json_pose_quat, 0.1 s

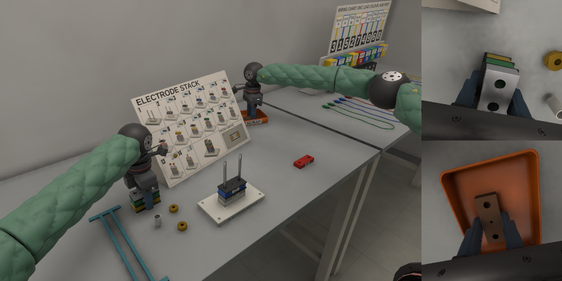R 1029 19 23, 0 0 -100, 100 1 0, 29. L 607 527 12, 0 0 -100, -93 -38 0, 38. Camera -14 489 561, 83 -22 -51, -26 -96 -2
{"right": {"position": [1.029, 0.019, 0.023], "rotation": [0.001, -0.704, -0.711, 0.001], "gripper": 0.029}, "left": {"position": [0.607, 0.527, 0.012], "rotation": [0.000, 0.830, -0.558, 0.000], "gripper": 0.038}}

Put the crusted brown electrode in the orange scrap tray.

{"right": {"rotation": [0.002, -0.703, -0.711, 0.001], "gripper": 0.044}, "left": {"position": [0.607, 0.527, 0.011], "gripper": 0.028}}
